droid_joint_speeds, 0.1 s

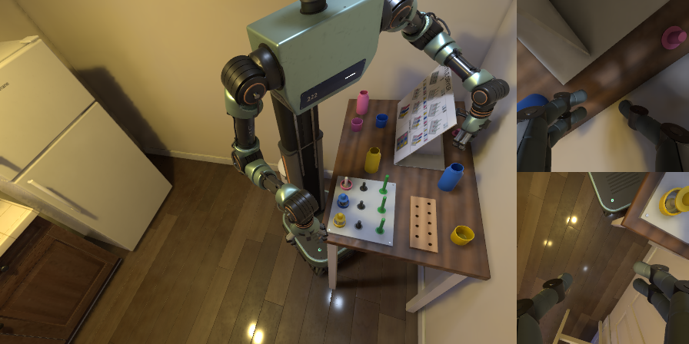R joints -14 11 122 11 -107 -64, 331 -272 157, 0 0 -100, 34 94 0, 72, tips 0 -45 146, 12 44 146, -12 44 146. L joints -22 53 100 47 -72 -79, 334 481 109, 4 4 -100, -2 100 4, 37, tips 0 28 146, 12 -27 147, -12 -27 147. Torso joints 939. Base. Camera 642 -415 994, -62 14 -77, 47 85 -23

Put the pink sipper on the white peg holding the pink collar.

[0.00, 0.00, 0.00, 0.00, 0.00, 0.00, 0.42, 0.000, 0.000, 0.000, 0.000, 0.000, 0.000, 0.000, 0.000, 0.000, -0.10, 0.09, 0.00, 0.06, 0.14, 0.14, 0.70, 0.000, 0.000, 0.000, 0.000, 0.000, 0.000, 0.000, 0.000, 0.000, 0.000, 0.000, 0.000, 0.00]
